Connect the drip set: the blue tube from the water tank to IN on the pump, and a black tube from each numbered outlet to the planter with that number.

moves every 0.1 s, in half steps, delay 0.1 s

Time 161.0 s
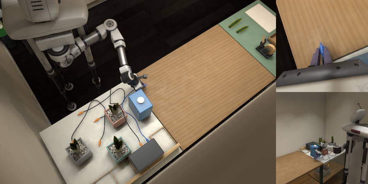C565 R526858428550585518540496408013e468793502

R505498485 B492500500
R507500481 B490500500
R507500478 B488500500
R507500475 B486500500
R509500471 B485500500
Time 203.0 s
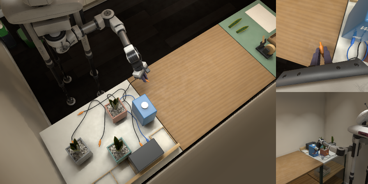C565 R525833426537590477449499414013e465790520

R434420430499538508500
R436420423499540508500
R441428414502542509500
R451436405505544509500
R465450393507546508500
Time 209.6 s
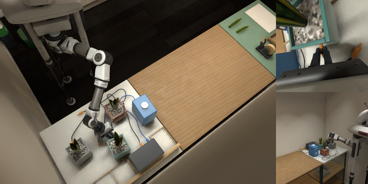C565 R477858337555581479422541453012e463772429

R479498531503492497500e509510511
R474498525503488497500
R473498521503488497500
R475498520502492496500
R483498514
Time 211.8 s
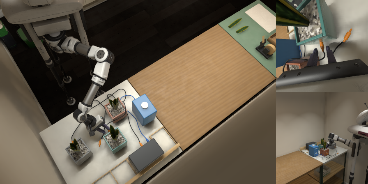C565 R466852345558580485427544448027e465772431

R498500501
R498500504 B502500500
R497500508 B504500500
R496500511 B507500500
R495502515 B508500500
R496500520 B510500500
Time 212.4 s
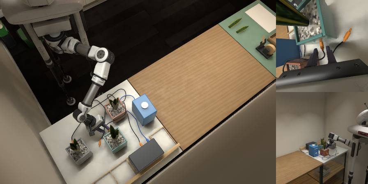C565 R465852345558580485427544448027e466772430

R494500524 B512500500
R493500525 B514500500
R491502526 B515500500
R491500529 B516500500
R489498533 B516500500
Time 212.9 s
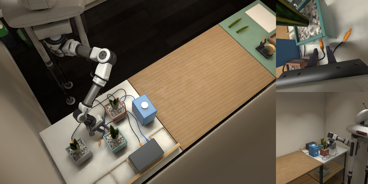C565 R466853345558580485427544448027e469770428

R489500533 B517500500
R489502533 B517500500
R491500532 B517500500
R489500530 B517500500
R489500530 B516500500
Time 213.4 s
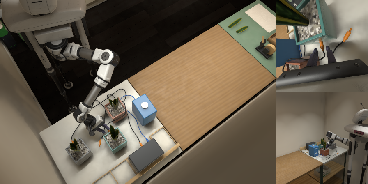C565 R466853346558580485427544448027e473768425

R490500528 B515500500
R492500528 B514500500
R493500525 B513500500
R494500521 B511500500
R495500515 B509500500
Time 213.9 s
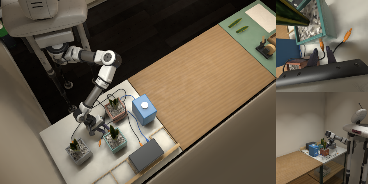C565 R466853345558580485427544448027e476766422

R496500514 B507500500
R496500511 B505500500
hold
hold
hold
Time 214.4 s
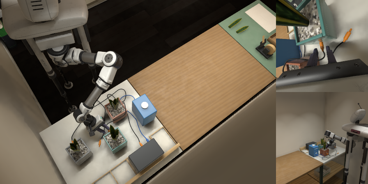C565 R466853345558580485427544448027e477766421

R492480494501510504513e507506518
R484460485501520510500e516518534
R476438476503528516500e524532546
R471426470506534519500e517520538
R470418465508540522500
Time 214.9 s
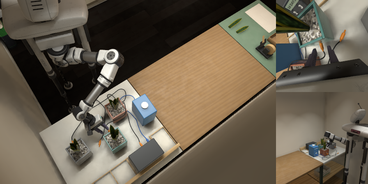C565 R461842341547585478415537463040e481770429

R470416462513544524500
R472418458517546525500
R474422449520546525500
R480434438525548526500
R488448431531550526500
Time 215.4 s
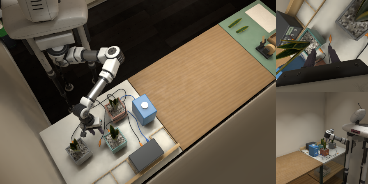C565 R455822330518596479402520504040e479767425

R499472426537550521500
R508496427542552514500
R516524433543552507500
R525546446543554500500
R533566474535556491500
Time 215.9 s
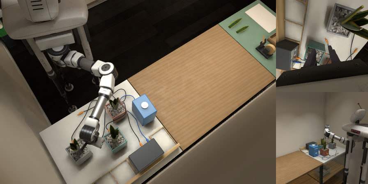C565 R456820314503600507411499546040e467773396

R537578503525558483500
R537584524515554481500
R532584531510546484500
R521582527506530489500
R509578519503516495500
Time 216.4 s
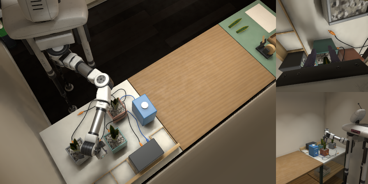C565 R464840316521596520439497580040e467780394

R501564510500506497500
R501548507
R500526503
R500510500500500500500
hold
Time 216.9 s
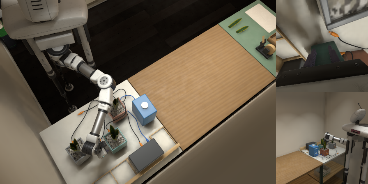C565 R465853318524595519443498582040e469785395

hold
hold
Re495480497
Re486456493
Re477434491
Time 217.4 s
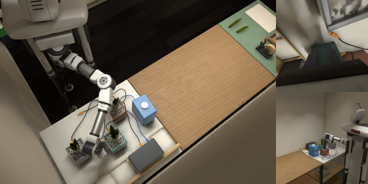C565 R465853318524595520443497582040e468781394

Re471432488
Re466434485
Re464440486
R500500500e460444484
Re457446484
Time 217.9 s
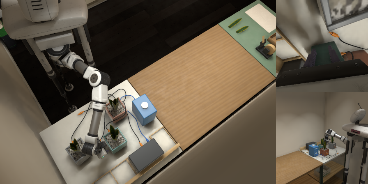C565 R465853318524595520443497582040e459765391

Re460456484
R500498500
hold
hold
hold
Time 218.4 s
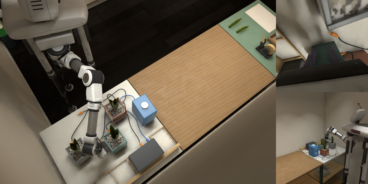C565 R465853318524595519443497582040e454759389

R508500506
R517500514e515502514
R526500517e521506518
R526500517e524508519
R528500520e528510523
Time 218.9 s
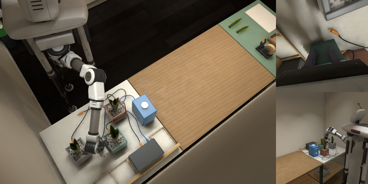C565 R469853321524595519443497582040e457760392

R535500525e532514528
R541502528e536520532
R542502530e537522534
R543500531502498499500e537522537
R543500531e534522536
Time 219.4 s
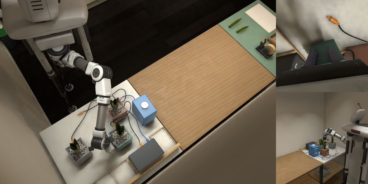C565 R478853328523595519443497582040e466764400

R547500533e534524536
R550500533e534526539
R550500533e531526539
R546502532e527526534
R543500529e521516530
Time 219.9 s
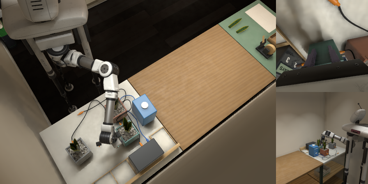C565 R487853334523595519443497582040e474770409

R541500528502498499500
R535500525
R530500522
R520500514
R512500508
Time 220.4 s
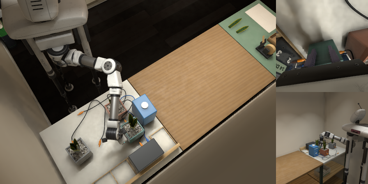C565 R494853339523595520442497582040e476771414

hold
hold
R485500495497494503497
R463500488492484507490
R439500484485468516500
R426500488477454523500
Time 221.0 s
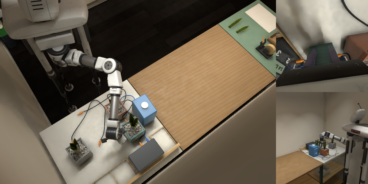C565 R487853337516597517434498575039e477772414

R414502490467442526500
R406500489460438527500
R403498486456438522500
R406494486458440518500
R417494490462446512500
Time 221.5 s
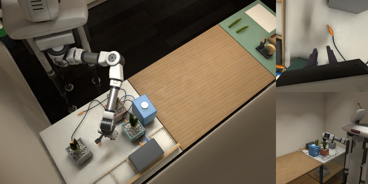C565 R465852334496599486405500532030e481771428

R434496491470458508500e506492540
R455510491480472504500e509518519
R475522490489484502500e510532502
R489518491e506518498
R496508495498498501500e502504499
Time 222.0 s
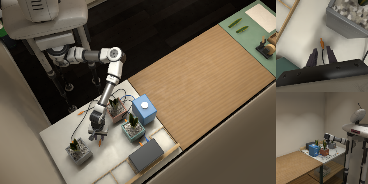C565 R454855331497595469400500510030e482773432

hold
R501500502
hold
hold
R500518497500500500503
R501536492
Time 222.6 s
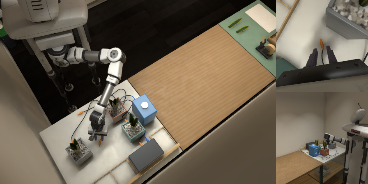C565 R454856332497595469400500510030e482773432

R501548489
R499544487500502500495
R501538492
R499530493
R499518496499500498505
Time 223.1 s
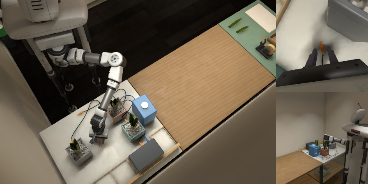C565 R454865329497595470401500510028e483779427

hold
R500500500
R500500500500500500472
hold
hold
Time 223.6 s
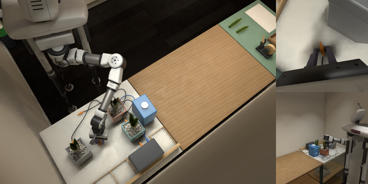C565 R454867329497595469401500510028e483780427

hold
hold
hold
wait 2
R503480500500498500500
R507458499499494498500
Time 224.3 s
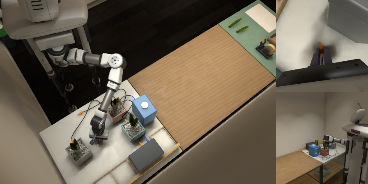C565 R454866329497595469400500510013e483779427

R522438494498484494500
R537432491498472489500
R561436484498460483500e484452490
R576450481497452479500e490478485
R592470481497450476500e492492478
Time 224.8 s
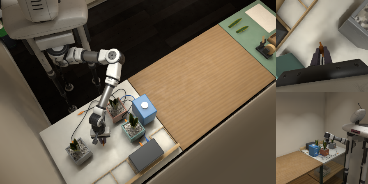C565 R466851326516594469402511484013e480769427

R602486486500452476500
R604502489503458476500
R601514491504464480500
R590526491504470483500
R577532491504476486500
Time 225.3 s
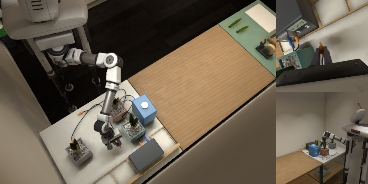C565 R490852323541589481417528452013e478770419

R557534493505484488500
R543528494503490492500
R521516497
R508506501
R500500500
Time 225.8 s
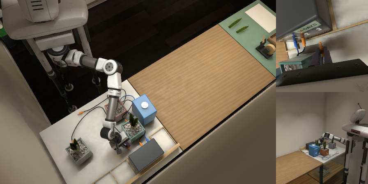C565 R500857322548587487423534445013e477774414

hold
hold
hold
hold
Re488474489
Re473446478
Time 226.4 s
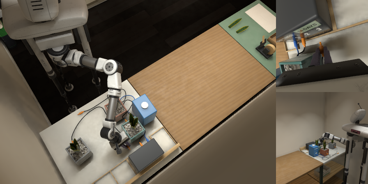C565 R500857322548587487423534446013e477773413

Re462432472
Re460438469
R500500500500500500500e457442469
R500500500e455448467
Re453454467
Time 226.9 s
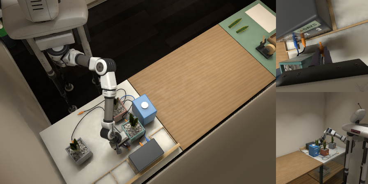C565 R500857322548587487423534446013e466758406

Re458464470
hold
hold
hold
hold
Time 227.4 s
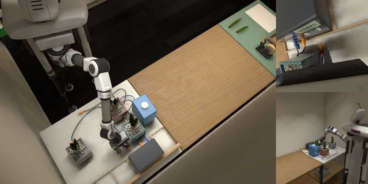C565 R500857322548587487423534446013e461753402

hold
R514500498506498498500e507516496
R530502498512498495500e516532494
R537504497514496495500e523546493
R536506498513496497500e522546494
R530504495510496499500e518542493
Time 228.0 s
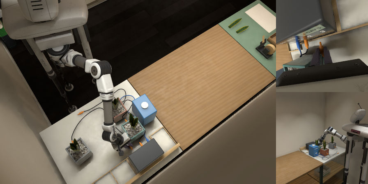C565 R505858321550586494425540447013e465761401

R526502493507498499500e513534494
R521500490e510526496
R516502488e509524498
R514500485e507524496
R509502486e506522495
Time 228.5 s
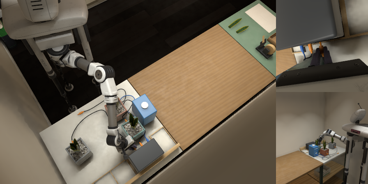C565 R510858319551586499426542447013e468768400

R506500489e503512497
hold
hold
R505500490
R508500485e504518499
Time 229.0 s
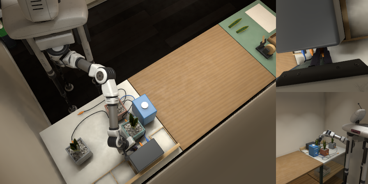C565 R512858318550586499426543447013e468770399

R510500484e508524501
R511500482e506520498
Re503510497
hold
R503500492
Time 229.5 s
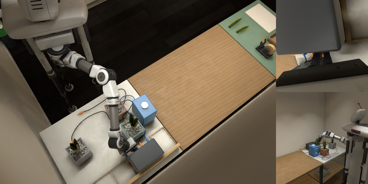C565 R512858317550586500426543447013e469774399

R500500497e506502510
R499500498e508504512
hold
hold
R499500498500500500514
Re505506506
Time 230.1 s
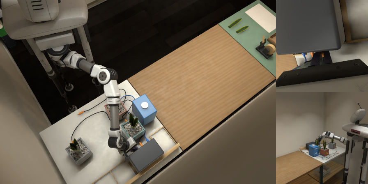C565 R512859317551586499426543447013e470774400

hold
R498500501
hold
hold
hold
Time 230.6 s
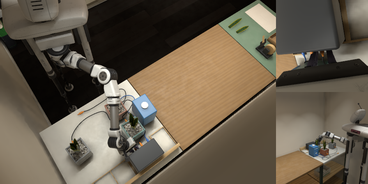C565 R512858317551586499426543447027e471775401

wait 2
R489482499e507502515
R476462500500502500500e510496518
R464450505498506501500e508478525
R454452508498512501505e506466532
R431466515497526505500e520476554
